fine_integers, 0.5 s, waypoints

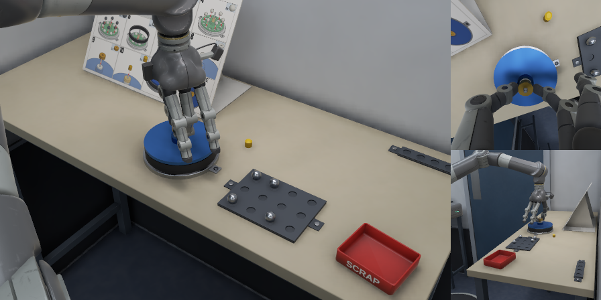R 627 284 83, 0 0 -100, -44 -90 0, 25, tips 0 -26 176, 30 101 173, 0 22 178, -30 103 173. Camera -36 -309 701, 64 46 -61, 58 -81 0
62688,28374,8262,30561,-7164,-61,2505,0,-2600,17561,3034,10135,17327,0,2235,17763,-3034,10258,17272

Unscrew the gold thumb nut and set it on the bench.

62785,28289,8349,29891,9688,41,1032,0,-1157,17087,3034,9490,17637,0,207,16995,-3034,9401,17585
